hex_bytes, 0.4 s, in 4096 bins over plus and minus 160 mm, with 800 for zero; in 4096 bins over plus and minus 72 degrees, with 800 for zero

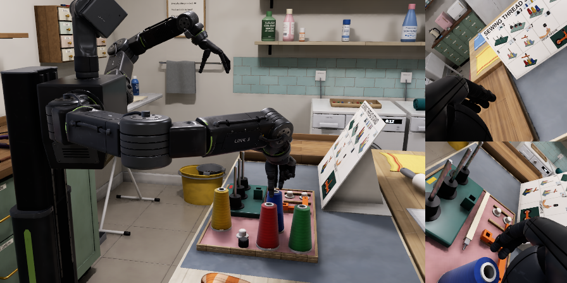R 155 375 993, 0 100 0, 37 0 93, 51, tips 13 8 104, 20 71 105, 5 71 105, -8 34 55, -18 33 50. L 5 135 1583, 0 100 0, -100 0 3, 81, tips 13 10 103, 18 -89 104, 3 -90 105, -11 -90 102, -24 -88 86. Base. Camera 500, 0 25 97, 100 0 0

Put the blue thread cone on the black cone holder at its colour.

8097F88D6800800800A758008A380080075380080075D800800800800800800800800800800800800800000800800800800800800800800800800800800800800800800800800
